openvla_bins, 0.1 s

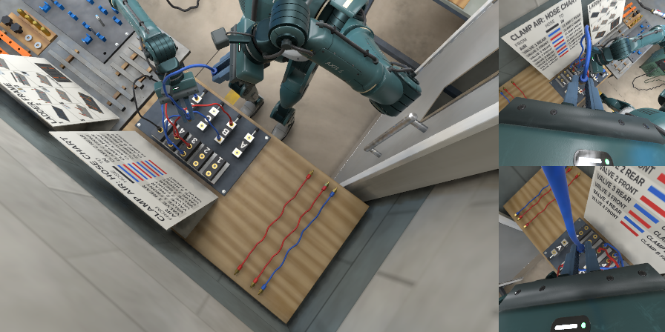R -181 -147 954, 21 72 66, -94 33 -6, 13. L -63 -195 677, -61 15 78, 1 -98 19, 14. Base. Camera 1208, 0 -19 -98

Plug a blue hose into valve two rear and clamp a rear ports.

135 128 127 128 130 136 0 123 138 137 128 129 134 0 128 128 128
